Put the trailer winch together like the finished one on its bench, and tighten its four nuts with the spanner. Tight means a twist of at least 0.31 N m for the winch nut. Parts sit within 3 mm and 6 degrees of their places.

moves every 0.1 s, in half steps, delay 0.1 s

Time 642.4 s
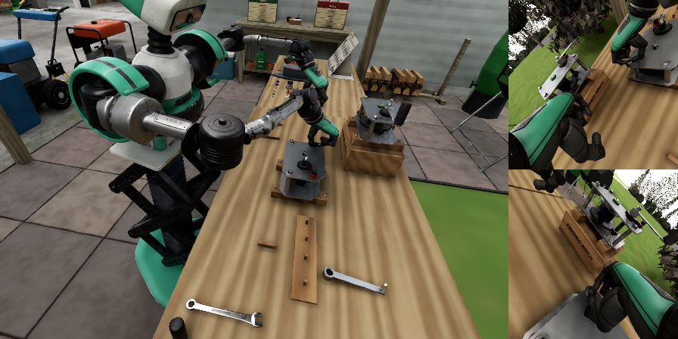C538 R559624434500600500597500525005t519532606i518560607m506544576r490541568l479540561e481576362 L560608491500600500424500565021t517478607i517428608m506456574r490460566l478461559e477566560

Rt496497500i503504500
Rt490500500i508500500
Rt487502500i511496500
Rt490504500i508495500
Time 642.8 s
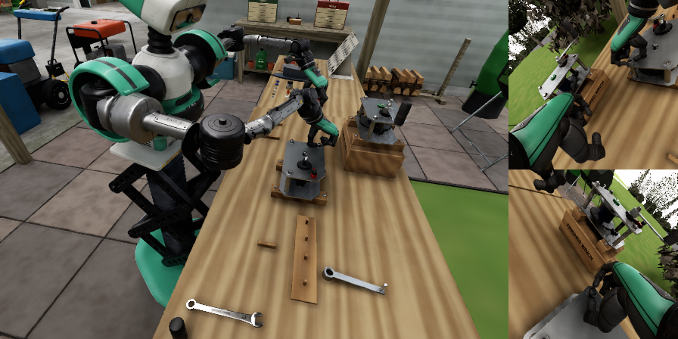C538 R559624435500600500597501524011t512529606i524565608m506544576r490541568l479540561e481576362 L560608491500600500424500565021t517478607i517428608m506456574r490460566l478461559e477566560

Rt496505500i503495499
Rt502506499i498494498
Rt505507499i496493498
Rt505505499
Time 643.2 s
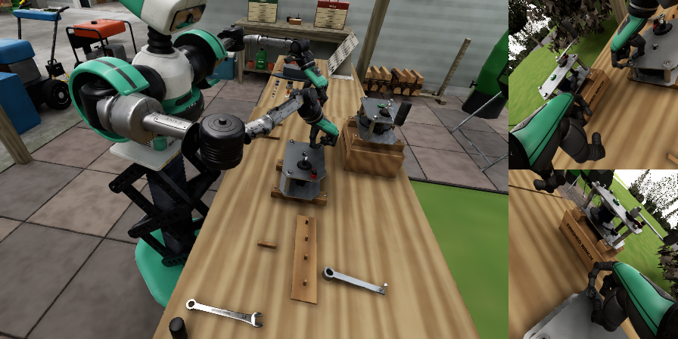C538 R559624435500600500597501524003t506534606i528559607m506544576r490541568l479540561e481576362 L560608491500600500424500565021t517478607i517428608m506456574r490460566l478461559e477566560

Rt504502500
Rt504500499i498498499
Rt504500499i496499499
Rt505500499
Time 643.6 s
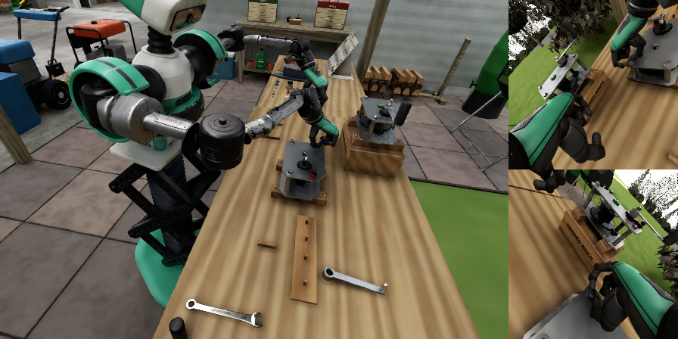C538 R559624435500600500597501524000t510537606i526557607m506544576r490541568l479540561e481576362 L560608491500600500424500565021t517478607i517428608m506456574r490460566l478461559e477566560

Rt506501499i495499498
R498500502t507501499i496499499
Rt507501499i496498499
Rt506501499
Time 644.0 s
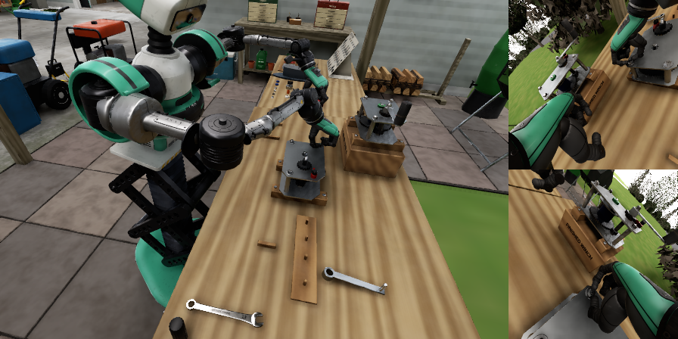C538 R559624434499600500597501524001t514535606i521558607m506544576r490541568l479540561e481576362 L560608490500600501424499565021t517478607i517428608m506456574r490460566l478461559e477566560

Rt504496501i499503501
Rt503495501i499506501
Rt502494501i499507501
Rt498497500i501505500
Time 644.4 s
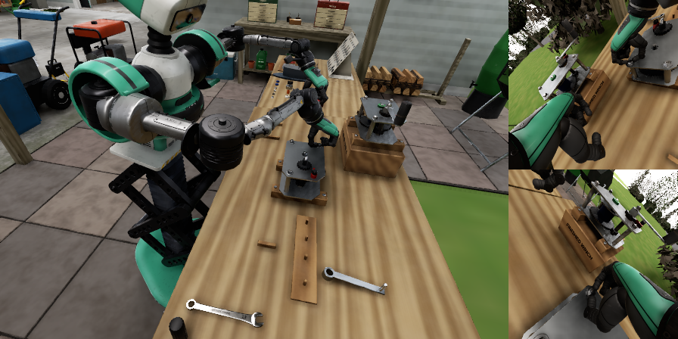C538 R559624434500600500597500524006t519532606i518561607m506544576r490541568l479540561e481576362 L560608491500600501424500565021t517478607i517428608m506456574r490460566l478461559e477566560

Rt492499500i506502500
Rt488502500i511498500
Rt488503500i510496500
Rt493504500i505495500
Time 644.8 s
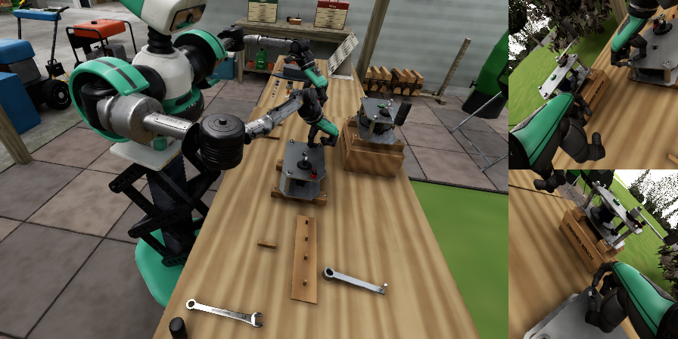C538 R559624435500600500597501525010t512529607i524565608m506544576r490541568l479540561e481576362 L560608491500600500424500565021t517478607i517428608m506456574r490460566l478461559e477566560

Rt500505499i500494499
Rt504507499i496493498
Rt505507499i496493498
Rt504503500i497496499
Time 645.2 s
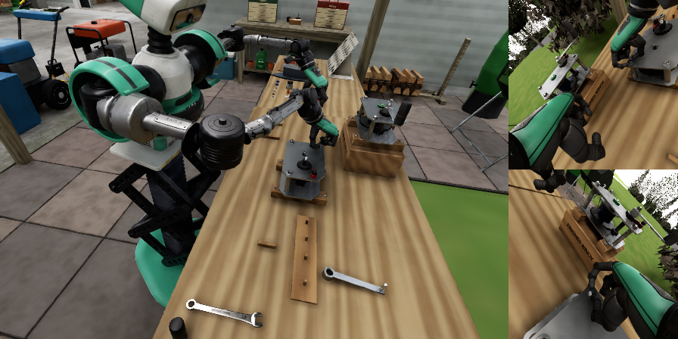C538 R559624435500600500597500524001t507535606i528558607m506544576r490541568l479540561e481576362 L560608491500600500424500565021t517478607i517428608m506456574r490460566l478461559e477566560

Rt505502499i498498499
Rt506502498i497498498
Rt506502498i496499498
Rt507502498i495499498
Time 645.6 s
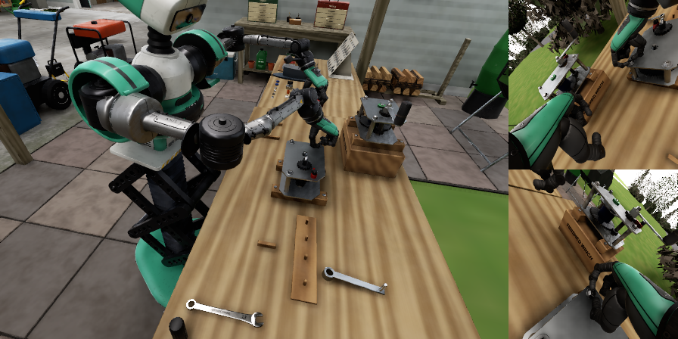C538 R559624434500600500597501524001t509535607i526557607m506544576r490541568l479540561e481576362 L560608491500600501424500565021t517478607i517428608m506456574r490460566l478461559e477566560

Rt507502498i495498499
Rt507502498i496497499
Rt507503498i498497499
hold
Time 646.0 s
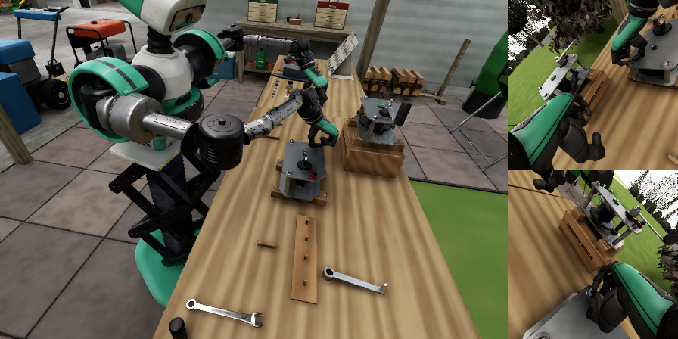C538 R559624434500600500597501524004t516533607i519559607m506544576r490541568l479540561e481576362 L560608490500600501424500565021t517478607i517428608m506456574r490460566l478461559e477566560

Rt503497499i499504500
Rt502496499i499507500
Rt499496499
Rt494498500i504503500
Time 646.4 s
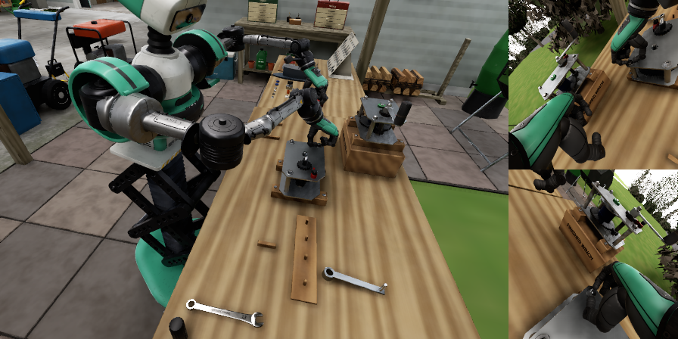C538 R559624435500600500597501525008t519530606i518563607m506544576r490541568l479540561e481576362 L560608491500600500424500565021t517478607i517428608m506456574r490460566l478461559e477566560

Rt489501500i509499500
Rt488503500i512496500
Rt491504500i507495500
Rt498505500i502494500
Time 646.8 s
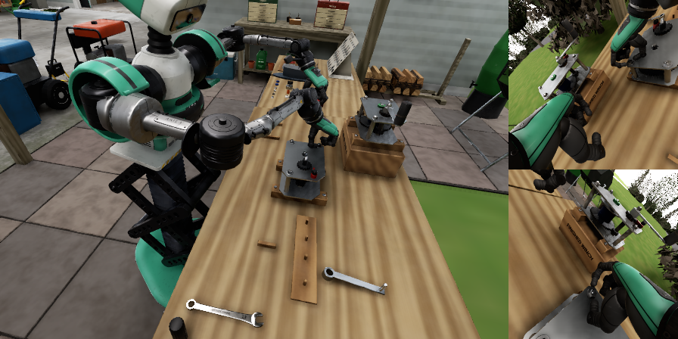C538 R559624435500600500597501525008t507530606i529563607m506544576r490541568l479540561e481576362 L560608491500600500424500565021t517478607i517428608m506456574r490460566l478461559e477566560

Rt502506500i497493499
Rt505507499i496493498
Rt505504499
Ri496496498
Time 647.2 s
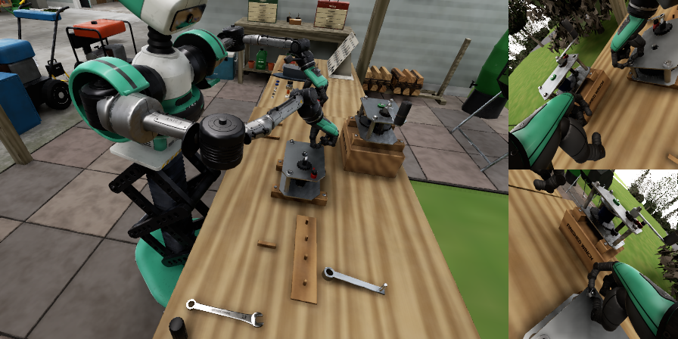C538 R559624435500600500597500524001t507535607i528558608m506544576r490541568l479540561e481576362 L560608491500600500424500565021t517478607i517428608m506456574r490460566l478461559e477566560

Rt505502498
Rt506502498i495497497
Rt507502498i494497497
Rt508502498i494496497
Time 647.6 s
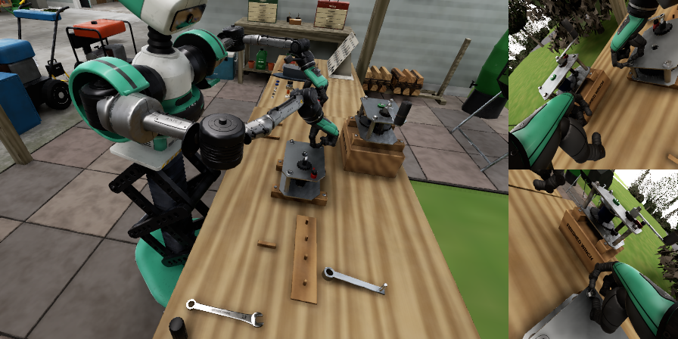C538 R559624434500600500597501524003t509534607i526560608m506544576r490541568l479540561e481576362 L560608491500600500424500565021t517478607i517428608m506456574r490460566l478461559e477566560

Rt508503498i495495497
Rt507503497
Rt506504497
Rt503498499i499500499
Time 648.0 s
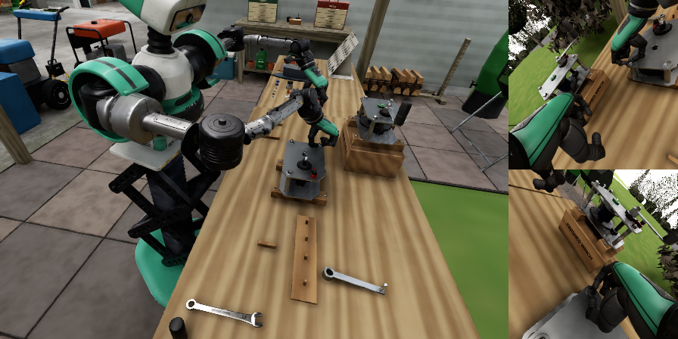C538 R559624434500600500597501524006t517532607i518562608m506544576r490541568l479540561e481576362 L560608490500600501424500565021t517478607i517428608m506456574r490460566l478461559e477566560

Rt502497499i499504499
Rt501497500
Rt497498500i503504500
Rt492500500i508500500
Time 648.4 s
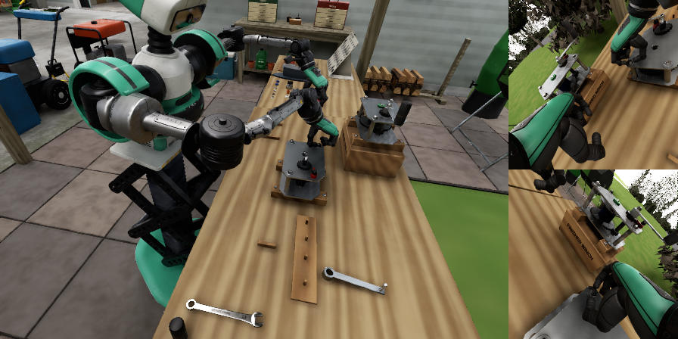C538 R559624435500600500597501525010t519529606i518565607m506544576r490541568l479540561e481576362 L560608491500600500424500565021t517478607i517428608m506456574r490460566l478461559e477566560

Rt488502500i511497500
Rt489503500i509496500
Rt494504500i503495500
Rt501506499i499494499
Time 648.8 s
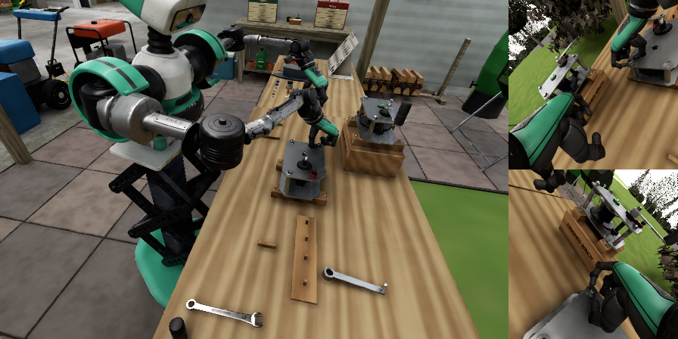C538 R559624435500600500597501524007t506531606i530562607m506544576r490541568l479540561e481576362 L560608491500600500424500565021t517478607i517428608m506456574r490460566l478461559e477566560

Rt504507499i496492498
Rt505505499
Rt504502500i497497499
hold
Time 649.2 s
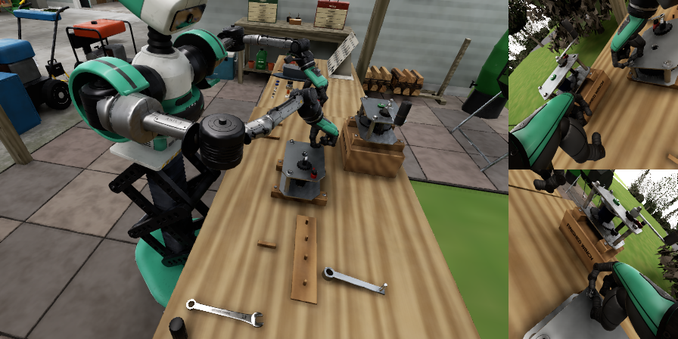C538 R559624435500600500597500524000t509537606i527556607m506544576r490541568l479540561e481576362 L560608491500600500424500565021t517478607i517428608m506456574r490460566l478461559e477566560

Rt504500499i496499499
Rt505500499i496499499
Rt506500499i495499499
Rt506501499
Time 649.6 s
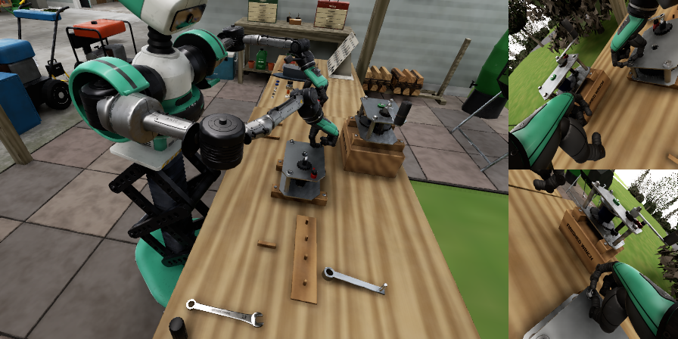C538 R559624435500600500597501524001t511536606i524558607m506544576r490541568l479540561e481576362 L560608491500600500424500565021t517478607i517428608m506456574r490460566l478461559e477566560

Rt506501499i496498499
Rt505502499
Rt503496500i498502500
Rt502496500i499505500
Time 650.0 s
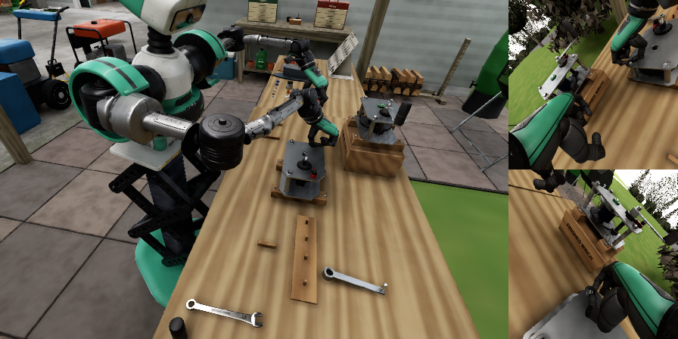C538 R559624434500600500597501524002t517534606i518559607m506544576r490541568l479540561e481576362 L560608491500600501424500565021t517478607i517428608m506456574r490460566l478461559e477566560

Rt501495500i499507500
Rt499497500i501505500
R500500500t494499500i506502500
Rt489501500i510498500
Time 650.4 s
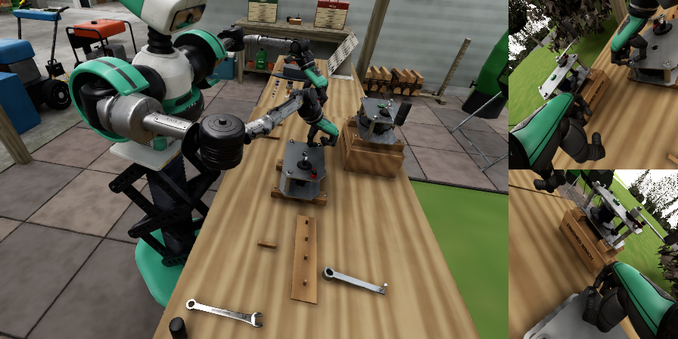C538 R559624435500600500597501524011t519529606i518565607m506544576r490541568l479540561e481576362 L560608491500600500424500565021t517478607i517428608m506456574r490460566l478461559e477566560

Rt487502500i510496500
Rt492503500i506495500
Rt499505500i501494499
Rt504507500i497493499
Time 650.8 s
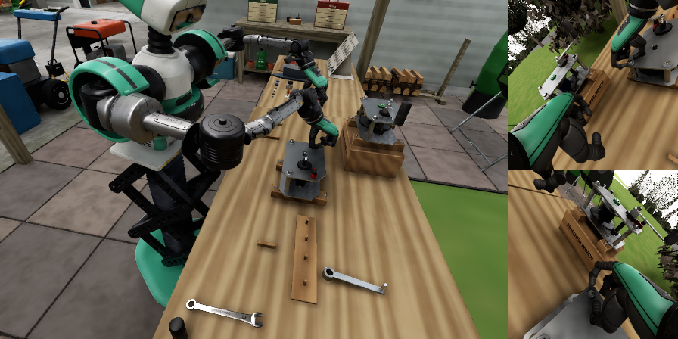C538 R559624435500600500597501524007t505531606i530562607m506544576r490541568l479540561e481576362 L560608491500600500424500565021t517478607i517428608m506456574r490460566l478461559e477566560

Rt505507499i496493498
Rt504504499i497496499
Rt504503499i497498499
Rt505502499i496498499
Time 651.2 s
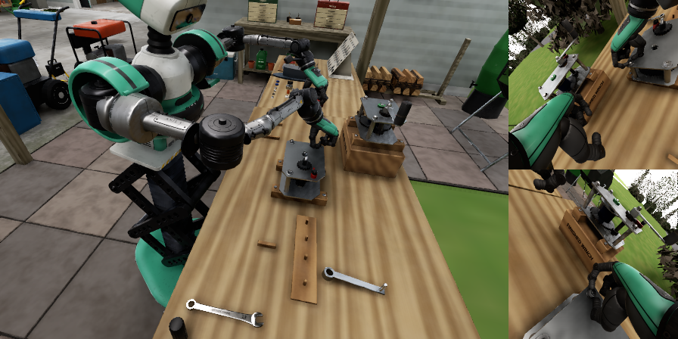C538 R559624434500600500597500524000t508535607i527557607m506544576r490541568l479540561e481576362 L560608491500600501424500565021t517478607i517428608m506456574r490460566l478461559e477566560

Rt506502498i496498498
Rt507502498i496499498
Rt508502498i496499498
Rt508502498i496498499
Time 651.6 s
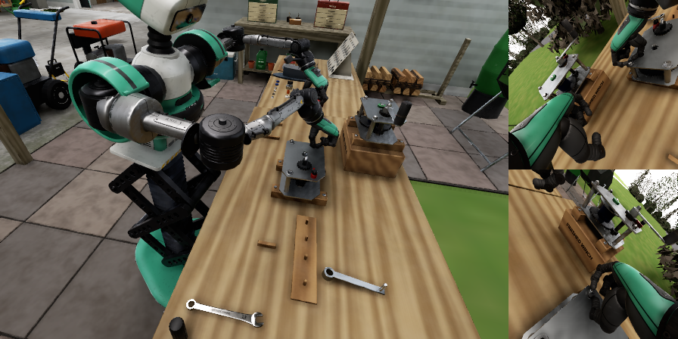C538 R559624434500600499597501524002t511534607i522558607m506544576r490541568l479540561e481576362 L560608490500600501424499565021t517478607i517428608m506456574r490460566l478461559e477566560

Rt508502498
hold
Rt503497499i499503500
Rt502496499i499507500
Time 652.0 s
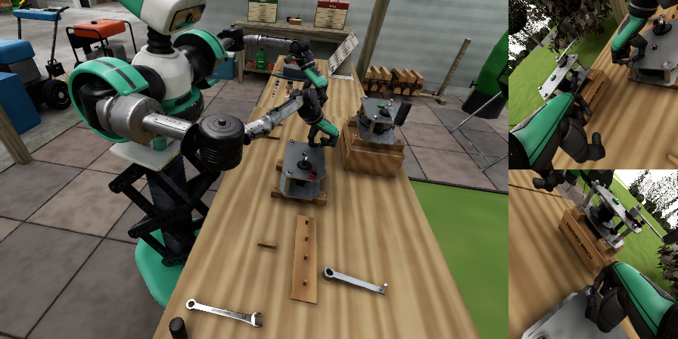C538 R559624434500600500597501524004t518533607i519559607m506544576r490541568l479540561e481576362 L560608490500600501424500565021t517478607i517428608m506456574r490460566l478461559e477566560

Rt501496499
Rt496498500i503504500
Rt490500500i508499500
Rt487502500i511496500
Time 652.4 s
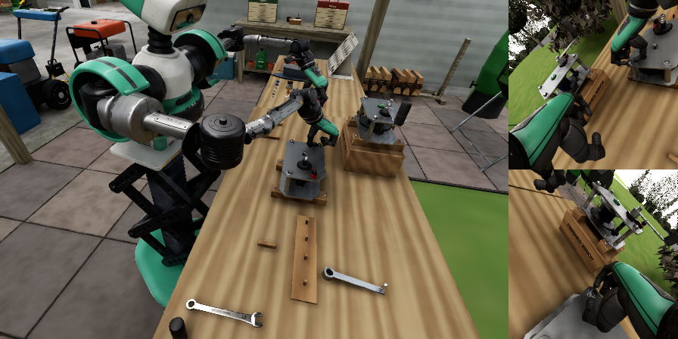C538 R559624435500600500597501525011t516529606i520566607m506544576r490541568l479540561e482576362 L560608491500600500424500565021t517478607i517428608m506456574r490460566l478461559e477566560

Rt490503500i508495500
Rt496504500i503495500
Rt502506500i498494499
Rt505508499i496493498
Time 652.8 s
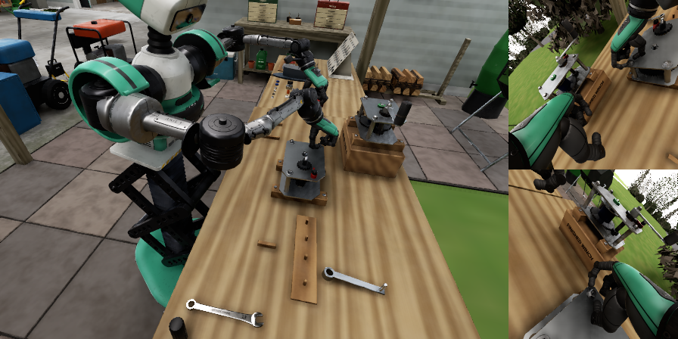C538 R559624435500600500597501524005t505532606i529560607m506544576r490541568l479540561e481576362 L560608491500600500424500565021t517478607i517428608m506456574r490460566l478461559e477566560

Rt505505499
Rt505503499
Ri497498499
Rt506502499i496499499
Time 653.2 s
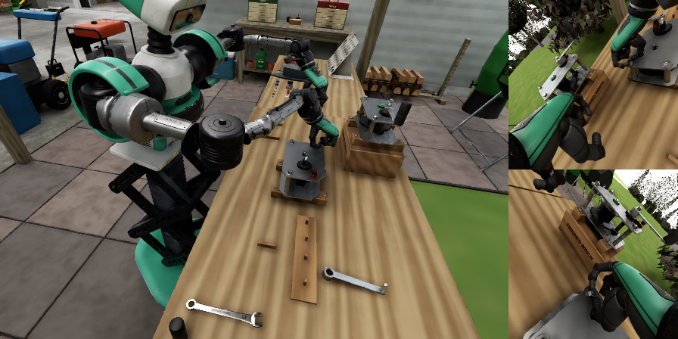C538 R559624434500600500597500524000t508535607i527556607m506544576r490541568l479540561e481576362 L560608491500600501424500565021t517478607i517428608m506456574r490460566l478461559e477566560

Rt507502498i496499499
Rt508502498i496499499
Rt507503497i495498498
Rt506503497
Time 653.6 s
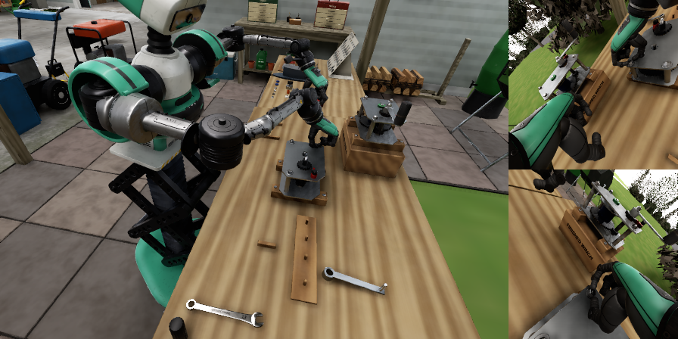C538 R559624434500600500597501524003t514533607i522559607m506544576r490541568l479540561e481576362 L560608490500600501424500565021t517478607i517428608m506456574r490460566l478461559e477566560

Rt505503497
Rt503498500i499502501
Rt503497499i499505501
Rt502496499i499507500
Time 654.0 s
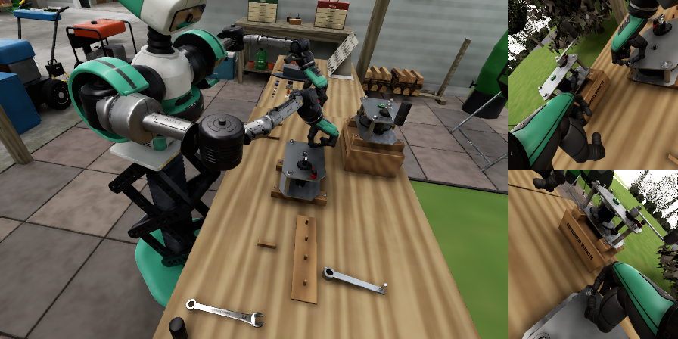C538 R559624434500600500597500525005t518532607i518560607m506544576r490541568l479540561e481576362 L560608491500600501424500565021t517478607i517428608m506456574r490460566l478461559e477566560

Rt498497499i501505500
Rt492499500i506501500
Rt488501500i511497500
Rt488503500i510496500
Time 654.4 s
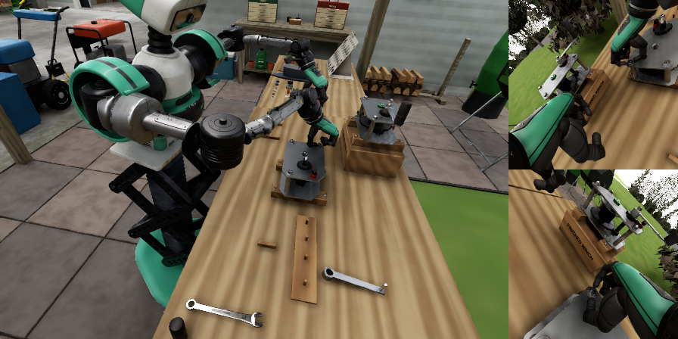C538 R559624435500600500597501525011t516528606i520566607m506544576r490541568l479540561e482576362 L560608491500600500424500565021t517478607i517428608m506456574r490460566l478461559e477566560

Rt494504500i505495500
Rt500506500i500494499
Rt504507499i496493498
Rt505507499i496493498
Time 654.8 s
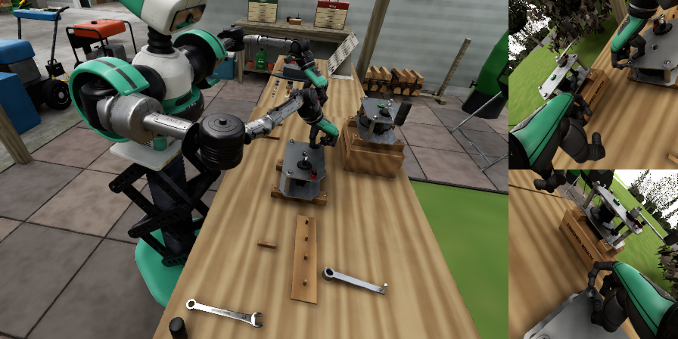C538 R559624435500600500597501525004t506533606i529560607m506544576r490541568l479540561e481576362 L560608491500600500424500565021t517478607i517428608m506456574r490460566l478461559e477566560

Rt504503499i497496499
Rt503501500i497498499
Rt504500499i497499499
Rt505500499i496499499
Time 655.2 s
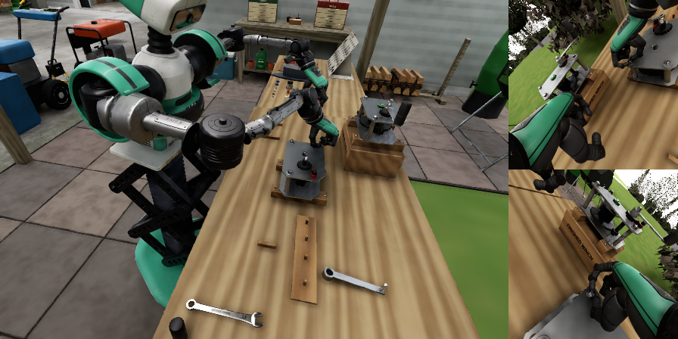C538 R559624435500600500597500525000t510537606i526556607m506544576r490541568l479540561e481576362 L560608491500600500424500565021t517478607i517428608m506456574r490460566l478461559e477566560

Rt506500499i496499499
Rt506501499i496499499
Rt506501499i496498499
Rt505501499
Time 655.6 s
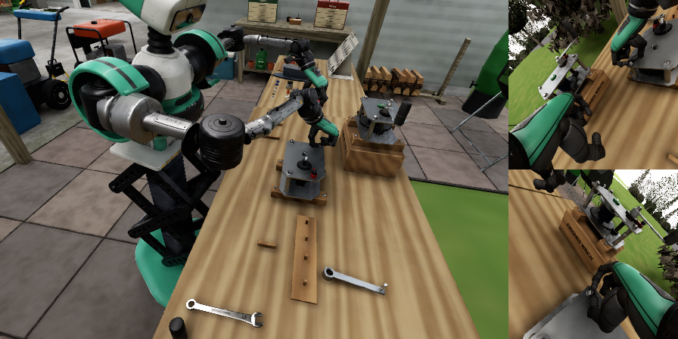C538 R559624434500600500597501524001t514535606i521559607m506544576r490541568l479540561e481576362 L560608491500600500424500565021t517478607i517428608m506456574r490460566l478461559e477566560

Rt504502499
Rt502496500i499505500
Rt502494500i499507500
Rt500495500i500507500
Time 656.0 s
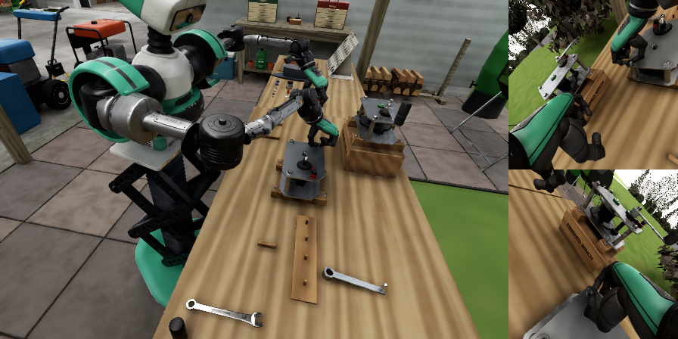C538 R559624435500600500597500525005t519532606i518561607m506544576r490541568l479540561e481576362 L560608491500600500424500565021t517478607i517428608m506456574r490460566l478461559e477566560

Rt495498500i505503500
Rt489501500i509499500
Rt487502500i511496500
Rt491503500i507495500
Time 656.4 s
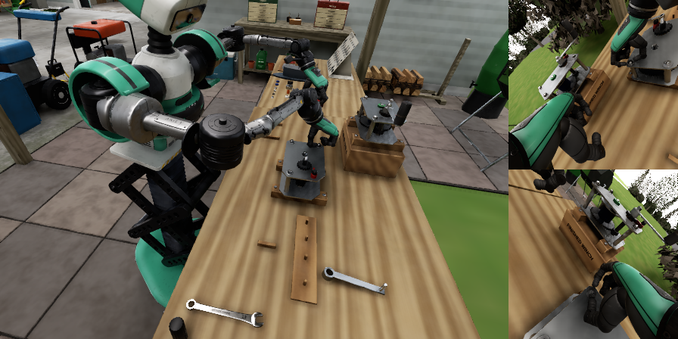C538 R559624435500600500597501524011t514529606i523566607m506544576r490541568l479540561e481576362 L560608491500600500424500565021t517478607i517428608m506456574r490460566l478461559e477566560

Rt498504500i502494499
Rt503507500i498493499
Rt505508499i496493498
Rt504505500
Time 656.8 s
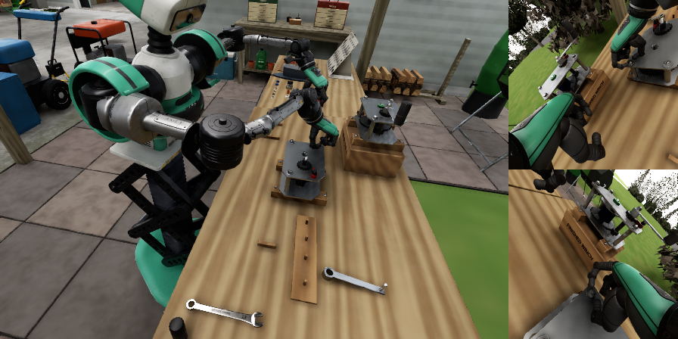C538 R559624435500600500597501524002t507534606i529558607m506544576r490541568l479540561e481576362 L560608491500600500424500565021t517478607i517428608m506456574r490460566l478461559e477566560

Rt503502499i497498499
Rt504500499
Rt505500499i496499499
Rt506500499i496499499
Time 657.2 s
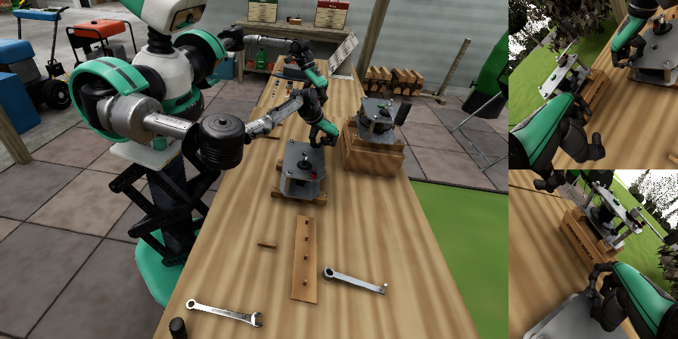C538 R559624435500600500597500524000t510536606i526557607m506544576r490541568l479540561e481576362 L560608491500600500424500565021t517478607i517428608m506456574r490460566l478461559e477566560

Rt507501499i496499499
Rt507501499i496499499
Rt507501499i497499499
R497500506
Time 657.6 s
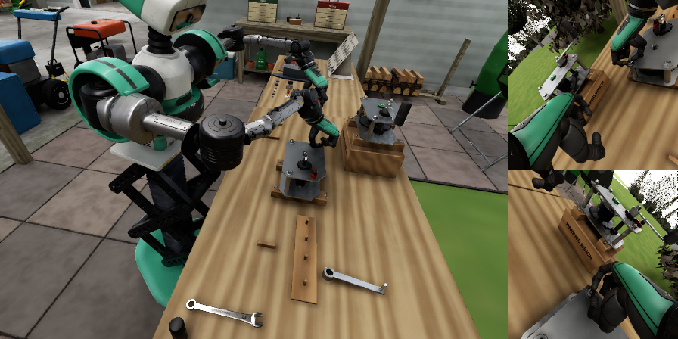C538 R559624434500600500597501524001t515535606i520558607m506544576r490541568l479540561e481576362 L560608490500600501424499565021t517478607i517428608m506456574r490460566l478461559e477566560

Rt503496501i498504501
Rt502495500i498507501
Rt502494500
Rt498497500i503504500
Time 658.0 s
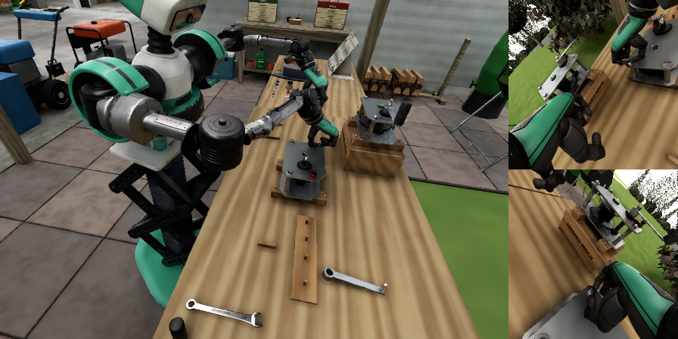C538 R559624434500600500597500525006t518531606i518562607m506544576r490541568l479540561e481576362 L560608491500600501424500565021t517478607i517428608m506456574r490460566l478461559e477566560

Rt492500501i508500500
Rt488502501i511497500
Rt489503500i509496500
Rt495504499i504495499
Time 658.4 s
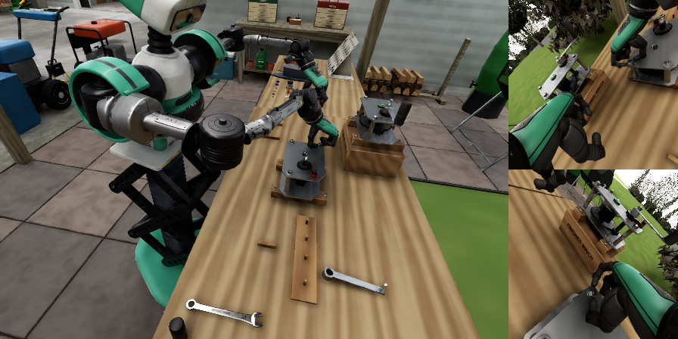C538 R559624435500600500597501524009t509530607i527564608m506544576r490541568l479540561e481576362 L560608491500600500424500565021t517478607i517428608m506456574r490460566l478461559e477566560

Rt501506499i499494499
Rt504507499i496493499
Rt505505499i496494498
hold
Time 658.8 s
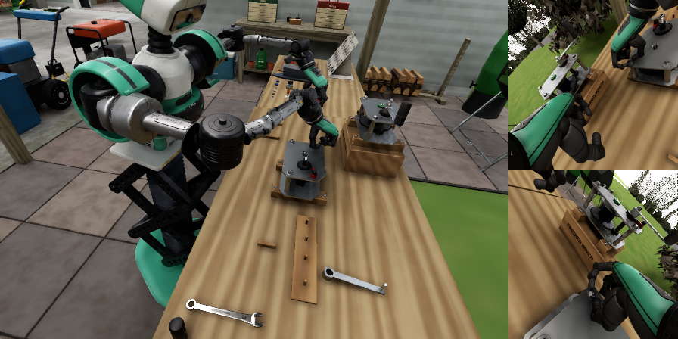C538 R559624435500600500597501524001t507535606i528558607m506544576r490541568l479540561e481576362 L560608491500600500424500565021t517478607i517428608m506456574r490460566l478461559e477566560

Rt504503499i497498499
Rt505502499i496499499
Rt507502498i496499498
Rt508502498i496499498
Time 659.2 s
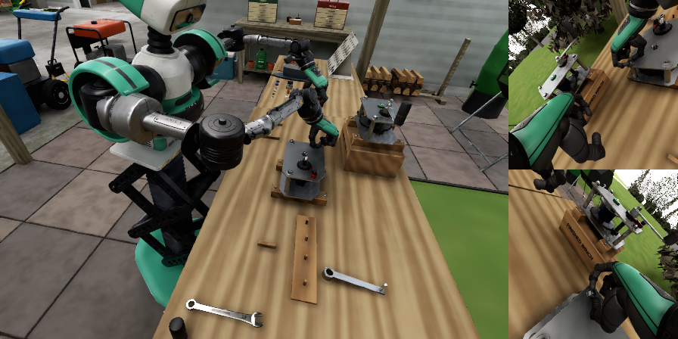C538 R559624435500600500597501525002t509534607i524558608m506544576r490541568l479540561e481576362 L560608491500600500424500565021t517478607i517428608m506456574r490460566l478461559e477566560

Rt508502498i496498498
Rt507503498i496497499
hold
hold
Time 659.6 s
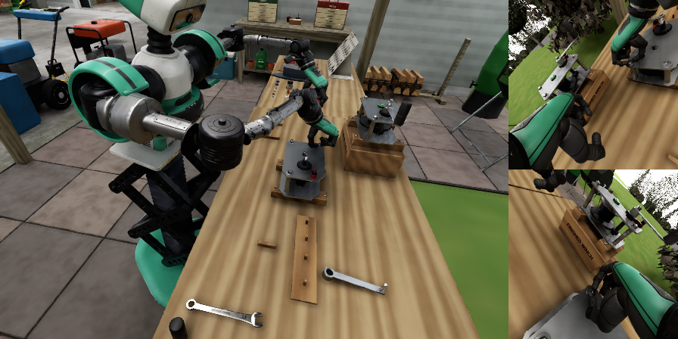C538 R559624434500600500597501525004t516533607i520559607m506544576r490541568l479540561e481576362 L560608490500600501424500565021t517478607i517428608m506456574r490460566l478461559e477566560

Rt502501498i500500499
Rt502498499i499505500
Rt502496499i499507500
hold
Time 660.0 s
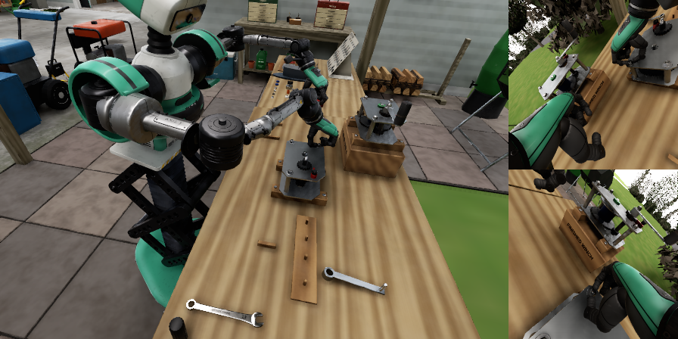C538 R559624434500600500597501525005t519532607i518561607m506544576r490541568l479540561e481576362 L560608491500600501424500565021t517478607i517428608m506456574r490460566l478461559e477566560

Rt500498500
Rt498499500
Ri501500500
Rt501500500i500500501
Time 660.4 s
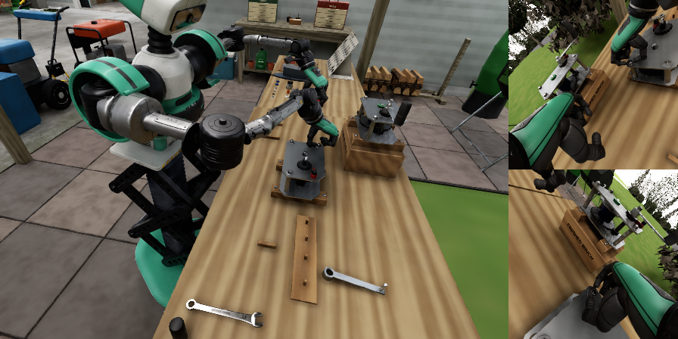C538 R559624435500600500597501525012t519528606i518566607m506544576r490541568l479540561e481576362 L560608491500600500424500565021t517478607i517428608m506456574r490460566l478461559e477566560

Rt500499500i500501500m500500499r500499499l500499499
Rt499499500i499501500m500499499r500499498
Rt499501500i500499500
R500494500t499505500i500495500
R500486500
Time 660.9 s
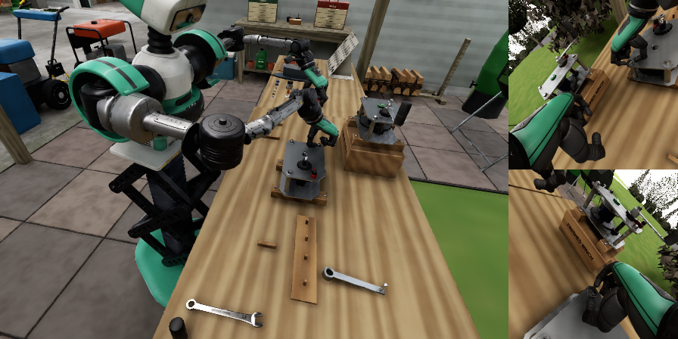C538 R559624435500600500597501524012t518528606i518566608m506543575r490540566l479539560e481576362 L560608491500600500424500565021t517478607i517428608m506456574r490460566l478461559e477566560

R498472498i501495500
R499458496500498500500i501495500
R497450481500496500500t500501500i500495500
R497452463500494500500t500502500i500495500
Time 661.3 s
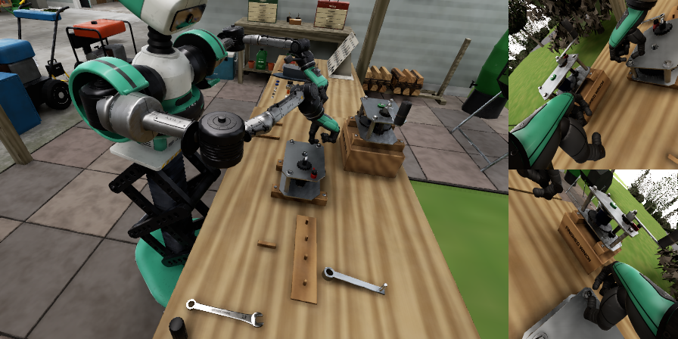C538 R559619434500600500597500525004t517533606i518560608m506543575r490540566l479539560e481574362 L560608491500600500424500565021t517478607i517428608m506456574r490460566l478461559e477566560

R493464438502490500500t500503500i500495500
R491478417502486500500t500503500i501495500
R491486405500484500500t500503500i501495500e462498432
R491490405500484500500t500503500
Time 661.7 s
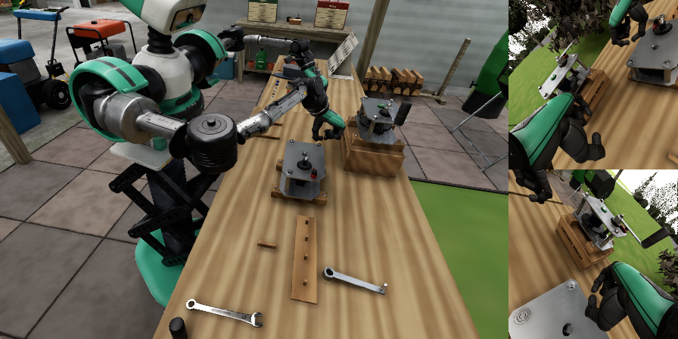C538 R558612420500600500594500533000t517536607i519554608m506543575r490540566l479539560e475572349 L560608491500600500424500565021t517478607i517428608m506456574r490460566l478461559e477566560

R491490407500484500500t500503500
R491492405500484502500t500504500
R491492407500484502500t500505500
R486494408500484500500t500500499i500499499
